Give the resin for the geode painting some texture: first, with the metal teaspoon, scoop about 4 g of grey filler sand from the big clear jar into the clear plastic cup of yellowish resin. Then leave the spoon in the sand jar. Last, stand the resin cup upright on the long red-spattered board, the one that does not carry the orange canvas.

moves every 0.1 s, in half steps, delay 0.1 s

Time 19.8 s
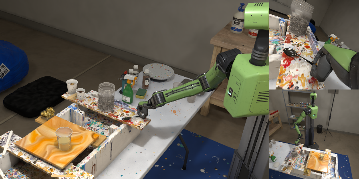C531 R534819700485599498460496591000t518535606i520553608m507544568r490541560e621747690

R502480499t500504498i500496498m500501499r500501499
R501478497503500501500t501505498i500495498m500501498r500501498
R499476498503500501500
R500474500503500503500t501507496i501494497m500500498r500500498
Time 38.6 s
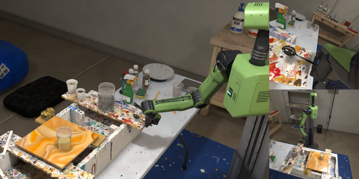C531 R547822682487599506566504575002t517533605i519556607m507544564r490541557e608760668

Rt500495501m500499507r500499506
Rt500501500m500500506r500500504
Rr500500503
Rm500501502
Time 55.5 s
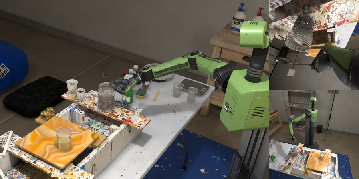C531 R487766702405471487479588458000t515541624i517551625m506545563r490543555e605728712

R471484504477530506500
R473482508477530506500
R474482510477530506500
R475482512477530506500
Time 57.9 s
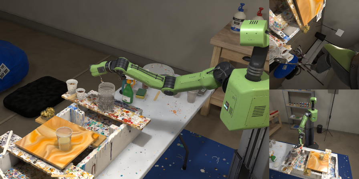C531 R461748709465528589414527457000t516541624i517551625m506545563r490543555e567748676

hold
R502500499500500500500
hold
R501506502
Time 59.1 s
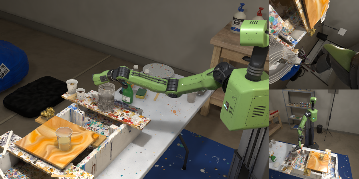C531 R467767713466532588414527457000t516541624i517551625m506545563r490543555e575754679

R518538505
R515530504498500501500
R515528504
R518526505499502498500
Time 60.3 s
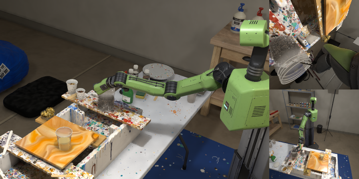C531 R469778713471531591428555458000t517540624i517551625m506545563r490543555e571754674

R483494477514482474500
R486500474515478475500
R490502474516478477500
R494504477515478480500
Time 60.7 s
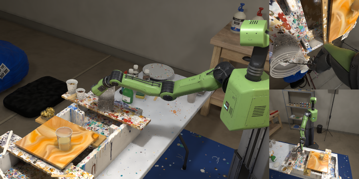C531 R466777708464527589446572456000t516540624i517551625m506545563r490543555e565752669

R496502477515478480500
R500502480516478477500
R504500480516478477500
R507496481516478477500t506532483
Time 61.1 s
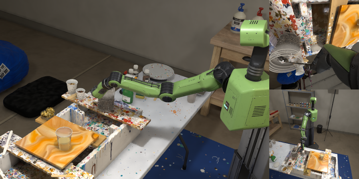C531 R465777703453524585466584458000t516540624i517551625m506545563r490543555e564752666

R510494484516480477500
R510490489516482482500
R510492493513486485500
R507494497508492490500
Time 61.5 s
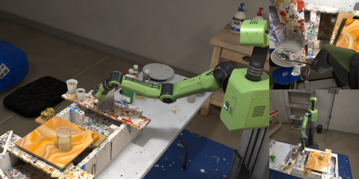C531 R467776700444522580486593465000t517540624i517551625m506545563r490543555e564754665

hold
hold
hold
hold
hold
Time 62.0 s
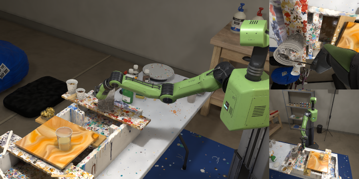C531 R467775700443522579488593466000t517540624i517551625m506545563r490543555e564754665

Rt504532483
R499500498502500499500
R504500498505496496500
R510498498507492492500
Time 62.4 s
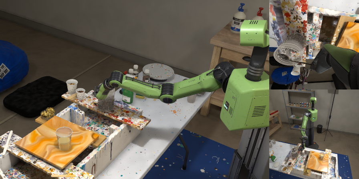C531 R467775700443522579488593466000t516540624i517551625m506545563r490543555e564754665

R515498495512486488500
R518498492517480484500
R518496485517478484500
R512494479518476485500
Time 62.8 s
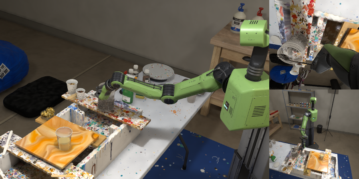C531 R469775698437520575499596473000t516540624i517551625m506545563r490543555e567756666

R500492467515474489500
R492492458514472492500
R485490448511470495500
R481492438510470498500
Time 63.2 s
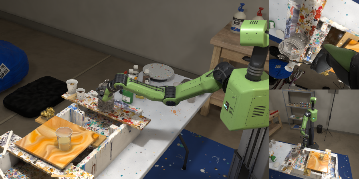C531 R469773691425519564512598485000t516540624i517551625m506545563r490543555e569758665

R477492429509468500500
R475494421507468501500
R475500417504470500500
R474502415503472501500
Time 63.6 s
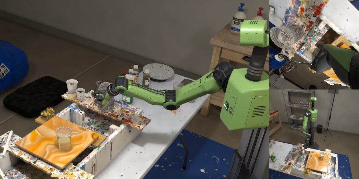C531 R464772676412516546515599494000t516540624i517551625m506545563r490543555e569761659

R476504414503472501500
R478506413501474502500
R480508412499476503500
R482510412498476501500
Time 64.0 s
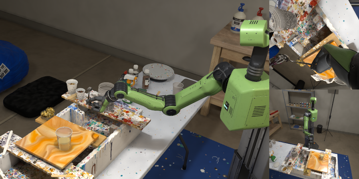C531 R459773657405514527515599499000t516540624i517551625m506545563r490543555e567764650

R482510412498478501500
R482512413496480502500
R486512412496482500500
R488510411496482500500
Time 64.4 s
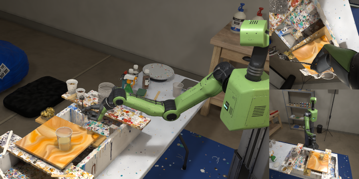C531 R455775638402514512514599499000t516540624i517551625m506545563r490543555e566765640

R487508409494484501500
R489508408491486500500
R491506407489488501500
R491504407489488501500
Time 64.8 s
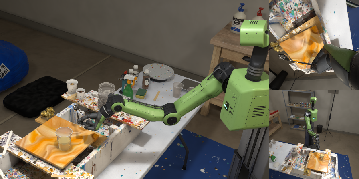C531 R453777619401514499514599496000t516540624i517551625m506545563r490543555e565764630

R489500408488490503500
R487498409488490503500
R484496417489492505500
R482498427489492509500
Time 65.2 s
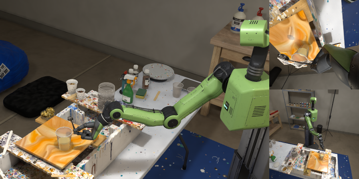C531 R451777600401512490513598489000t516540624i517551625m506545563r490543555e563761620

R486500445492496510500
R489502461493498508500
R494498481495498504500t503532484i507467480
R498498492
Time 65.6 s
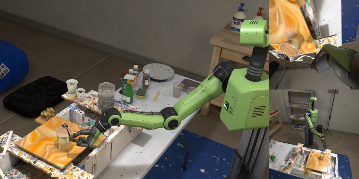C531 R447777588401506486508598482000t516540624i517551625m506545563r490543555e562758614

hold
hold
hold
hold
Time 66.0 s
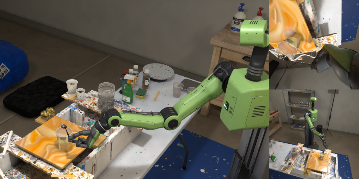C531 R447777586401505486507598482000t515540624i517551625m506545563r490543555e562758613

hold
hold
hold
R497500499495504502500
R495500498487508506500
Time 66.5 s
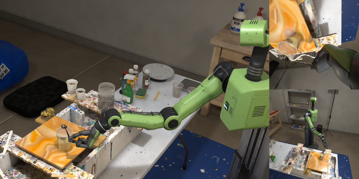C531 R447777586401505486507598482000t515540624i517551625m506545563r490543555e562758613

R491500500480512509500
R489496501476514511500
R489494501473514512500
R489490501473514512500
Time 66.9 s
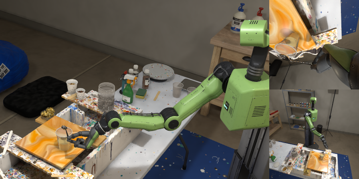C531 R445776587400497495498594466000t515540624i517551625m506545563r490543555e563759613

R491486500471514513500
R492482502472512515500
R495482502472512515500
R495480504471510513500
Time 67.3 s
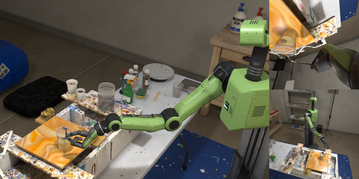C531 R443773587401488506487586450000t515540624i517551625m506545563r490543555e563759613

R496478506471510513500
R497476508472510515500
R500478509472508515500
R501478511471508513500
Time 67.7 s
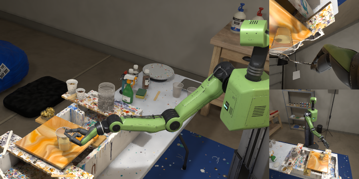C531 R442768589403481517475571434000t515540624i517551625m506545563r490543555e565761614

R501480513471506513500
R502480514469506514500
R505482515469506514500
R506482517471504513500
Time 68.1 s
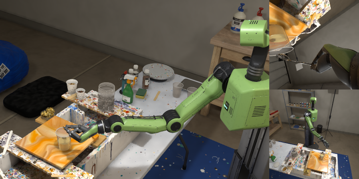C531 R443764592406477527465552422000t515540624i517551625m506545563r490543555e566763616

R506484519471504513500
R507484521472502515500
R507488516475502513500
R507492510482500508500
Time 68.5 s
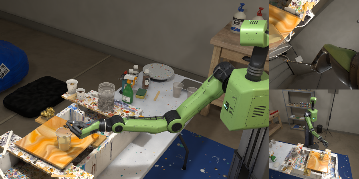C531 R444760596410474534459530414000t515541624i517551625m506545563r490543555e568765618

R502494505491500504500
hold
hold
R500500500
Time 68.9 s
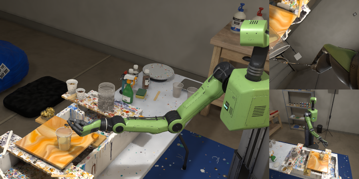C531 R445759598411474537458521412000t514541624i517551625m506545563r490543555e569766619

hold
hold
hold
Rt506531484
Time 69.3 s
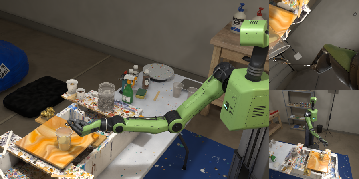C531 R445759598411474537458521412000t514541624i517551625m506545563r490543555e569766619

hold
hold
hold
hold
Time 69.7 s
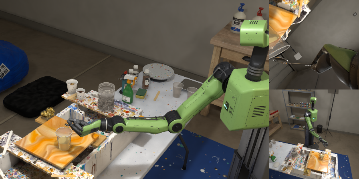C531 R445759598411474537458521412000t514541624i517551625m506545563r490543555e569766619

hold
hold
hold
hold
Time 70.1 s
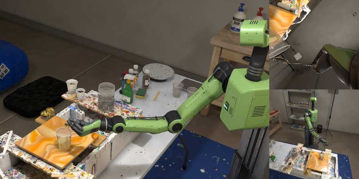C531 R445759598411474537458521412000t514541624i517551625m506545563r490543555e569766619

hold
hold
R499488518498502501500
R496478539497504499500
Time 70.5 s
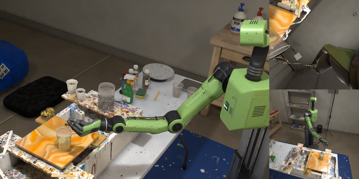C531 R445759598411474537458521412000t514541624i517551625m506545563r490543555e569766619

R497470565498506496500
R498468582498508495500
R501470594497510493500
R503474598498512490500
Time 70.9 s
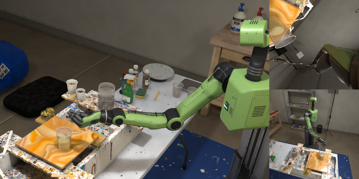C531 R444753613412477542454521414000t514541624i517551625m506545563r490543555e568767629

R506476599498512490500
R506476599498514490500
R507478598497516488500
R507480598497516488500
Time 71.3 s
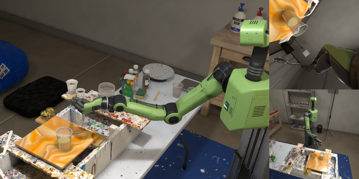C531 R445749631414484549448523417000t514541624i517551625m506545563r490543555e568766639

R508484600496518486500
R510486599496520486500
R510488599495522485500t507531484
R510490599493522485500
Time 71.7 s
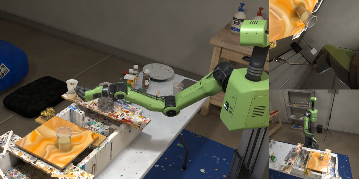C531 R447746652420493560441526424000t514541624i517551625m506545563r490543555e567763651

R512492598493524485500
R514496597493526484500
R516498598491526484500
R518498597490528487500
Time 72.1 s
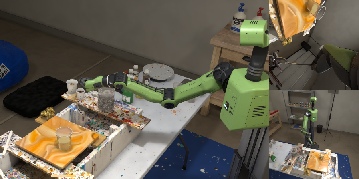C531 R450745676433507574431530435000t515540624i517551625m506545563r490543555e565756663

R520498596487528486500
R521500594487530486500
R526506589485530487500
R529510583486530489500
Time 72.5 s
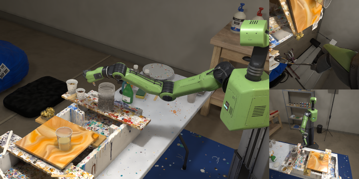C531 R454746694449519584423532445000t515540624i517551625m506545563r490543555e564751668

R527514564489524490500
R520514544491518491500
R512510521
hold
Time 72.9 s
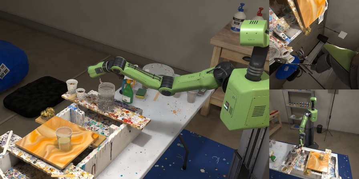C531 R460750709467530589416534457000t515540624i517551625m506545563r490543555e563746673

hold
R500498500
R501500502
R504512500500502500500
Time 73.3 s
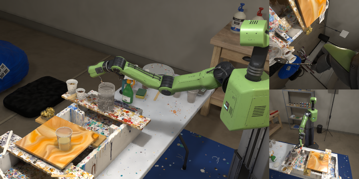C531 R460750709467530589416534457000t515540624i517551625m506545563r490543555e563746673

R509526500
R512544503498502501500
R516554506
R519562509
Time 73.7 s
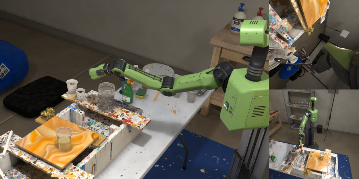C531 R462757710468531589416533458000t515540624i517551625m506545563r490543555e567750674

R521560508500500500500
R523554507498500501500
R522548505499500503500
R520538504499500503500
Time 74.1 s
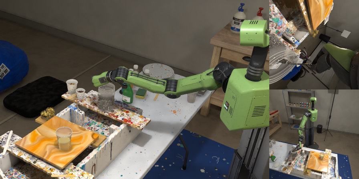C531 R467769712467532589416533457000t515540624i517551625m506545563r490543555e574754677

R518532505497500503500
R516526506
R519524507
R521516508501502497500
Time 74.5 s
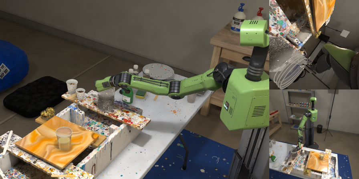C531 R470775713467533588415531457000t515540624i517551625m506545563r490543555e578756679

R519508509504504489500
R507502501509502481500
R493502494512498473500
R484502490514494469500
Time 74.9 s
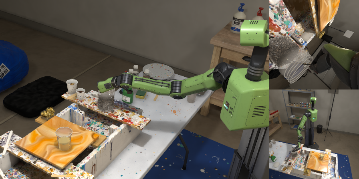C531 R473777715471532590418540459000t516540624i517551625m506545563r490543555e577756678

R483502488514490469500
R484500485513488470500
R484496485513486470500
R485494482514482472500
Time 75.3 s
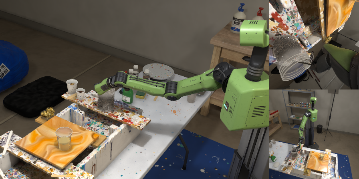C531 R470778712471529591431559459000t516540624i517551625m506545563r490543555e571754673

R488494479515480475500
R491498476516478477500
R494500477517478479500
R495502476515476480500
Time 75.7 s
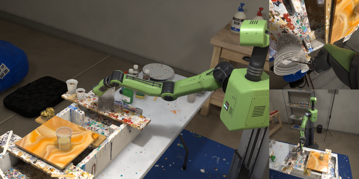C531 R467777708461525589452577457000t516540624i517551625m506545563r490543555e566753668

R500502476518478481500
R503502479518478481500
R505502482517478479500
R508498483517478479500
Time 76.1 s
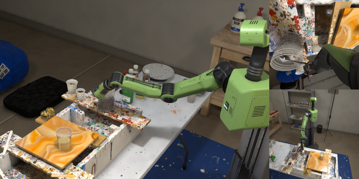C531 R467777703449521584471587461000t516540624i517551625m506545563r490543555e566754666

R510496484519478480500
R513492485519478480500
R514492487518478481500
R511492491515482484500
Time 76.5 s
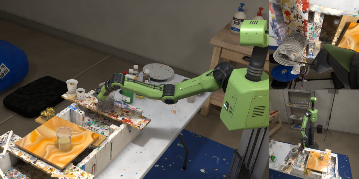C531 R468776699440518578488594469000t516540624i517551625m506545563r490543555e567756666

R509494496510488489500
R506496499506494495500
Rt504532484
R500500500
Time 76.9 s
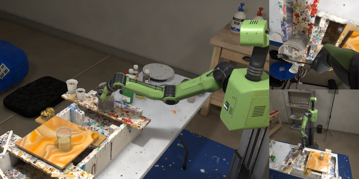C531 R470775698434517573499597476000t516540624i517551625m506545563r490543555e569757667

hold
hold
hold
hold
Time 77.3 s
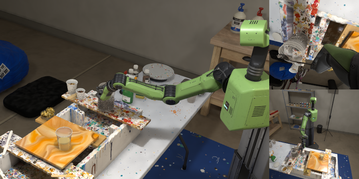C531 R469775698434517573499597476000t516540624i517551625m506545563r490543555e569757667

hold
hold
hold
hold
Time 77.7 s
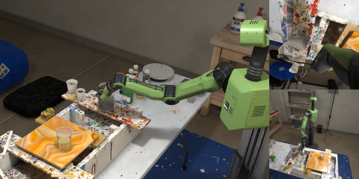C531 R470775698434517573499597476000t516540624i517551625m506545563r490543555e569757667

R497498493503494497500
R493496484506488495500
R489496470510480493500
R484496459512474492500
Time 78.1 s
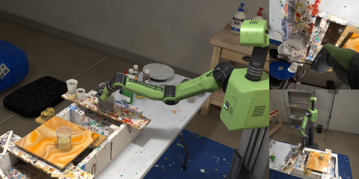C531 R468775696430517569502598479000t516540624i517551625m506545563r490543555e568758666

R479498448512470492500
R474498439511470495500
R472498429507470497500
R472498420506470499500
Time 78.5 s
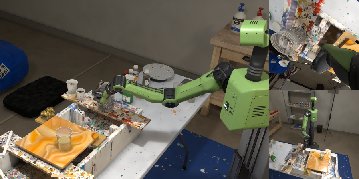C531 R464774685419516556510599487000t516540624i517551625m506545563r490543555e568759662

R473498416504470500500
R474500415503472501500
R473502413502474499500
R476506414500476500500
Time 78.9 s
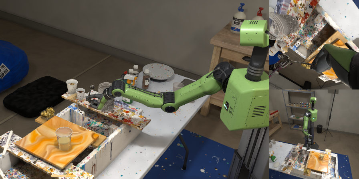C531 R458774667409514538512599493000t516540624i517551625m506545563r490543555e566761653

R480506412500478500500
R483506411498478501500
R485506410498478501500
R488510411498478501500
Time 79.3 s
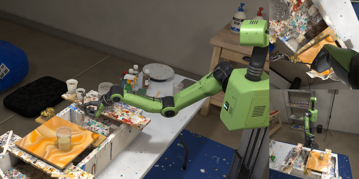C531 R453775646403514520513599495000t516540624i517551625m506545563r490543555e564762641

R488510411498480501500
R490508410496482500500
R494508410496482500500
R496510409496482500500
